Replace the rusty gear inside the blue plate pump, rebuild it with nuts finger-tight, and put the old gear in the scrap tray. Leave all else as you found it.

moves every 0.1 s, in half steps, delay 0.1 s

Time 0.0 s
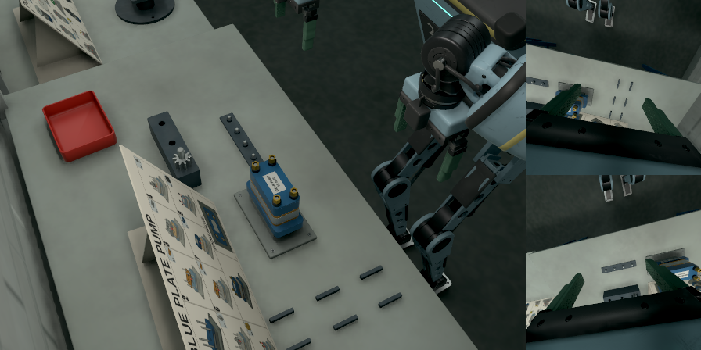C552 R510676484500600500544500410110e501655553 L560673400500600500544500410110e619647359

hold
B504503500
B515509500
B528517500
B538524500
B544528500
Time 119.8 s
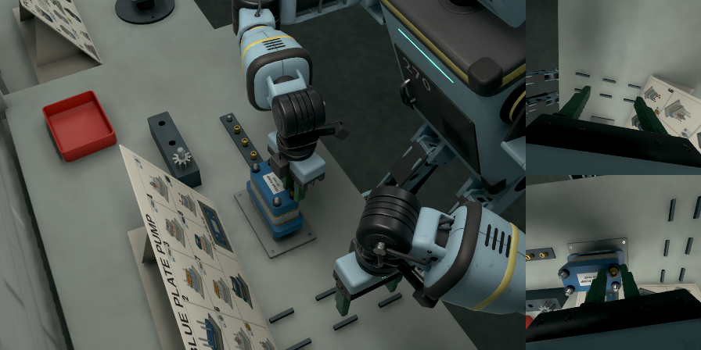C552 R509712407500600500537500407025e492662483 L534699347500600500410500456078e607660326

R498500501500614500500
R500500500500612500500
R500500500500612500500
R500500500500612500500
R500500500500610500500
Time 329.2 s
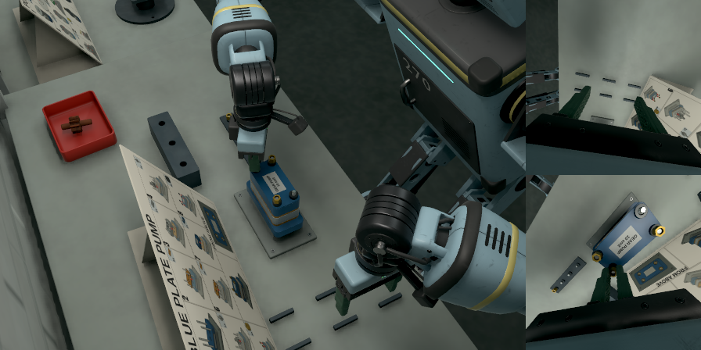C552 R490711424500600500469500405012e486652501 L534698347500600500410500456078e607660326

R502496499500618500500
R500496500500618500500
R500496500500620500500e505480496
R499496498500620500500
R499496498501616502500
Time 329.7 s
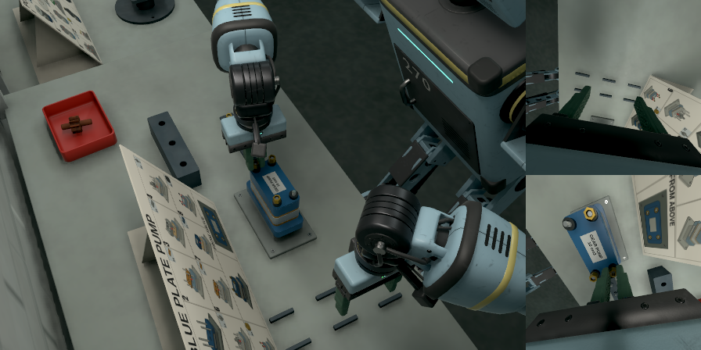C552 R490711424500600500401500488012e487649501 L534698347500600500410500456078e607660326

R499496498501618502500
R499498498500618500500
R499498498500618500500e506480498
R499496498500618500500
R499496498501618502500
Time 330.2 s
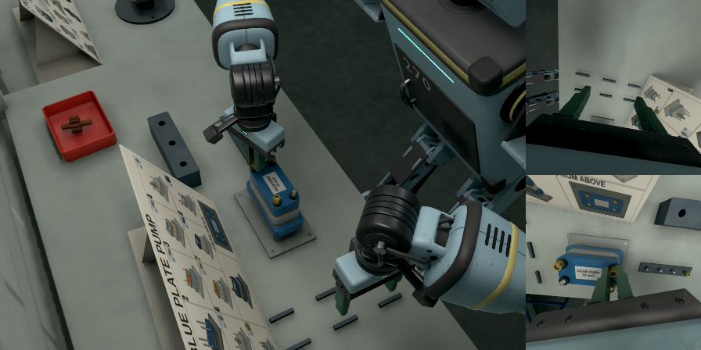C552 R491711424500600500445500584012e488645500 L534698347500600500410500456078e607660326

R500496500501618502500
R498496501500618500500e508476499
R498496501500620500500
R497496499501606502500
R497496499501590502514
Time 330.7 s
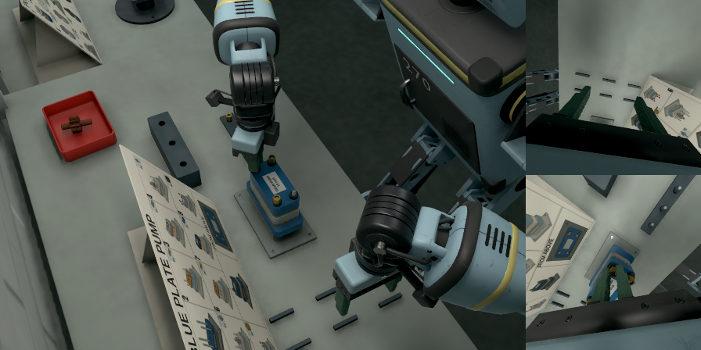C552 R491711424501600500551500586012e490639499 L534698347500600500410500456078e607660326

R498496501500558500513
R500498500500524500500
hold
hold
R501502502
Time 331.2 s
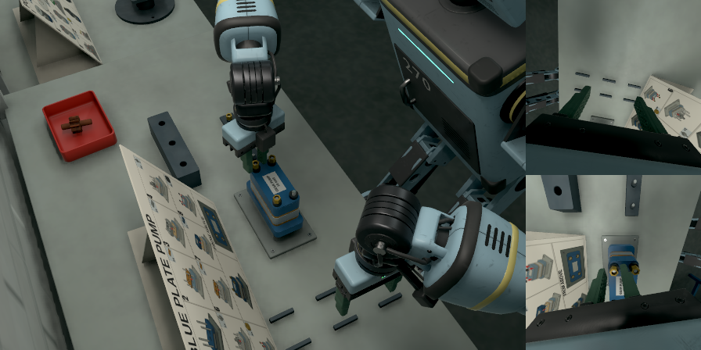C552 R491710424500600500578500563025e490638499 L534698347500600500410500456078e607660326

hold
hold
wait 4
R500502500
hold
hold
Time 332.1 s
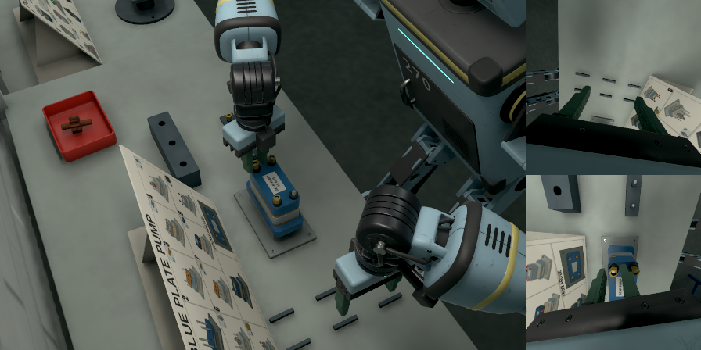C552 R491711424500600500577500563025e490638499 L534698347500600500410500456078e607660326

hold
R500500500500450500500
R500500500500400500500
R500500500500384500500
R499500498500382500500e494518500
R500500500500380500500
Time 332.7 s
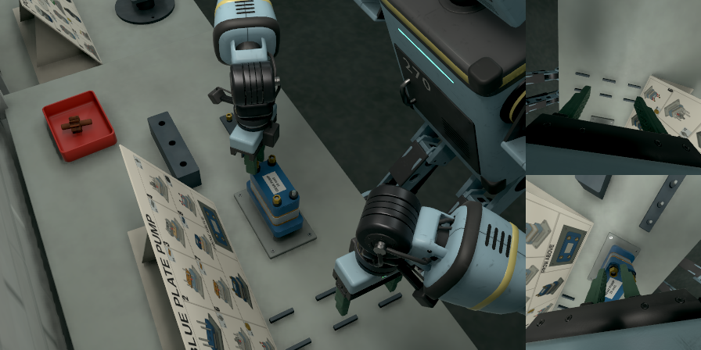C552 R491711424500600500518500598025e488642500 L534698347500600500410500456078e607660326

R500500500500382500500
R499502503500382500500
R498500501500380500500e496512502
R500500500500382500500
R502498499500382500500
